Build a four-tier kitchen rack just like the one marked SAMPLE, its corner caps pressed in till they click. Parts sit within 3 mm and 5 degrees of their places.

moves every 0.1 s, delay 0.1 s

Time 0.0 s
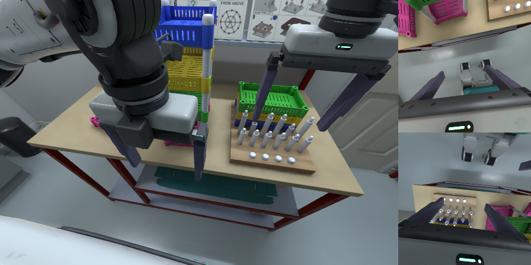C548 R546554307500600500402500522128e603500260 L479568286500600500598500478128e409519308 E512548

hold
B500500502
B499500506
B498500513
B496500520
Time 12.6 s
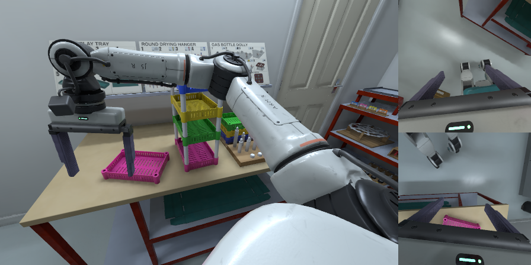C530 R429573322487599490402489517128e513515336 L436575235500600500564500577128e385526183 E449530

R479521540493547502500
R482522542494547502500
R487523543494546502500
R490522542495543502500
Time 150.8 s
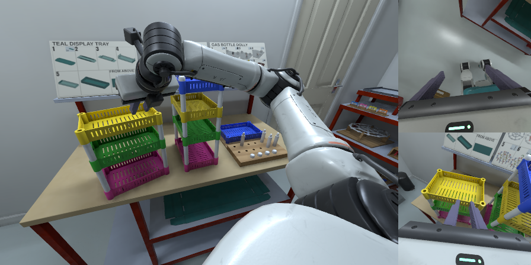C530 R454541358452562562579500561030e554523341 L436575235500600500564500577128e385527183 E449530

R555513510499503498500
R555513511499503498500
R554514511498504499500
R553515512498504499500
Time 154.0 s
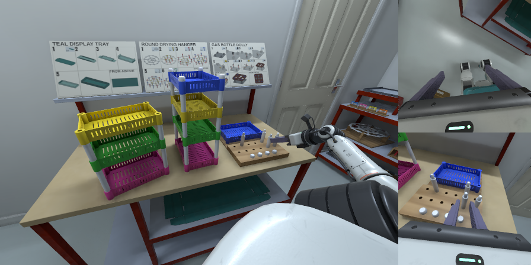C530 R599606414471558577594500535030e605574289 L436576235500600500564500577128e385527183 E449530

hold
R496509511
R492517522
R491518524
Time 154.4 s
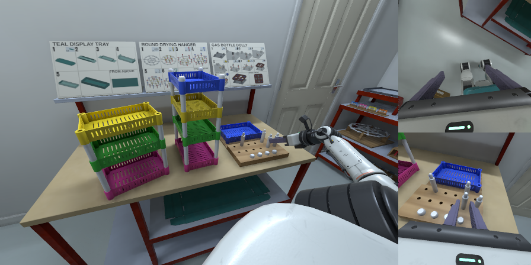C530 R598610418471557577594501535030e603575293 L436576235500600500564500577128e385527184 E449530

R493515519
R496508511
R499502504
hold
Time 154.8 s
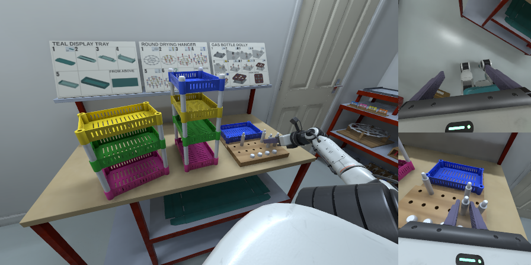C530 R596614424471557577594500535030e600575298 L436576235500600500564500577128e385527184 E449530

R500500499500500500470
hold
hold
hold
hold
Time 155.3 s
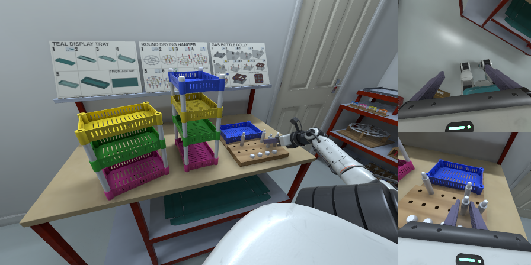C530 R596614424471557577594500535026e601575298 L436576235500600500564500577128e385527184 E449530

hold
R500499500
R500494500
R499486501
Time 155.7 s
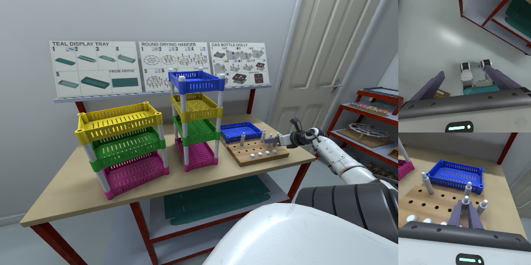C530 R596613424471557577594501535018e601574298 L436576235500600500564500577128e385527183 E449530

R499479500e504494500
R499476500e504493499
R501477500e503493500
R501480500
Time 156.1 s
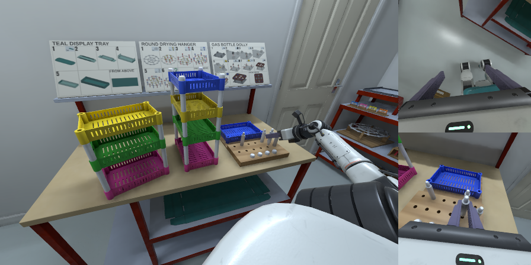C530 R595603424471557577594500535018e602571298 L436575235500600500564500577128e385526184 E449530

R501489500
hold
hold
hold
hold
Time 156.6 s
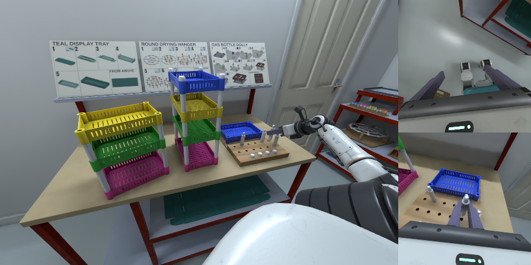C530 R596601424471558577594500535018e603570298 L436575235500600500564500577128e385526184 E449530

hold
R499501500
hold
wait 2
R492493495
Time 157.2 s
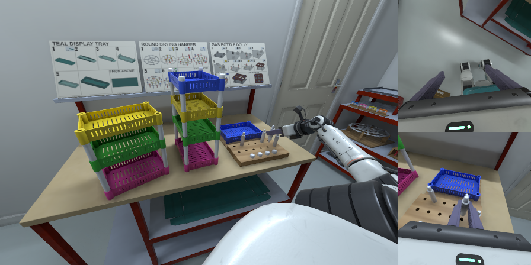C530 R595601423471558577594501535018e603570298 L436575235500600500564500577128e385526183 E449530

R483485489
R474478482500499499500
R466472478500498500500e508496484
R463469476499498500500e506497486
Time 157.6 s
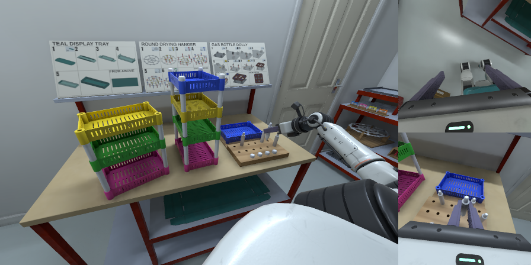C530 R583590415471558576593500536018e606568291 L436575235500600500564500577128e385527184 E449530

R462469475499497500500e506495489
R461470474e505494492
R460471475499498501500e503495496
R460471475499498501500e502494500
